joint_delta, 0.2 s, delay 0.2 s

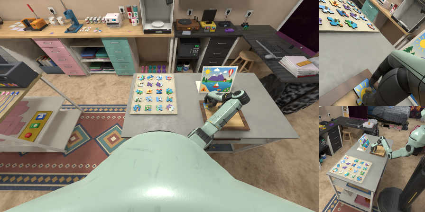R joints 50 35 74 37 -96 -66, 575 -400 41, 3 2 -100, 91 41 3, 11, tips 20 35 149, 21 78 150, 8 52 89, -14 49 80. Torso joints 587. Base. Head 0 57. Camera 99 -18 755, 54 1 -84, 0 -100 -1

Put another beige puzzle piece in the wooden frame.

R499507517499482517499t500500500i500500500m500501500r500500500 B500500500
